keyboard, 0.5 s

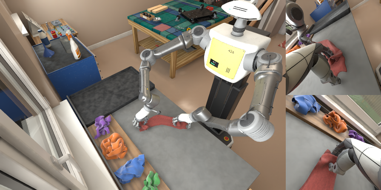R -77 1044 703, 1 100 0, -89 0 -45, 30, tips 16 34 131, 24 77 134, 7 83 134, -11 87 131. L 220 1044 693, 0 100 0, 89 0 -45, 84, tips 11 -5 134, 25 -103 134, 6 -108 134, -11 -98 132. Base. Camera 1061, -5 72 70, 100 7 0

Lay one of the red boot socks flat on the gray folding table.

R> x8 thumb 0 -13 5 index 0 0 1 middle 0 -7 1 ring 0 -16 0 L> x12 index 0 4 1 middle 0 9 1
